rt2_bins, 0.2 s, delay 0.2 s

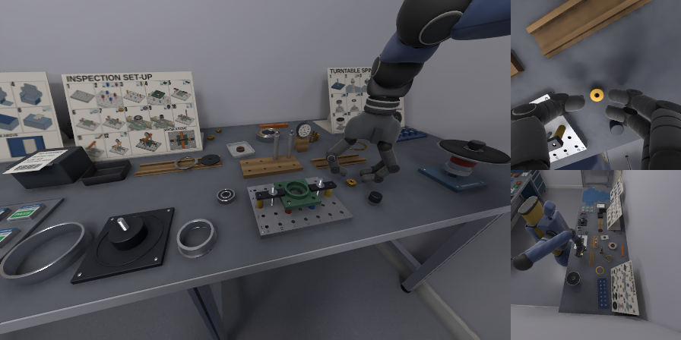R 512 -303 34, 0 0 -100, -35 -94 0, 32, tips 0 -28 158, 15 27 160, -15 26 160. Base. Head -3 34. Camera 142 -10 318, 83 -4 -56, -5 -100 0

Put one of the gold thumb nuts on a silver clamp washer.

0 128 128 128 128 128 128 201 128 128 128 128 128 128 128 128 128 128 128 128 128 128
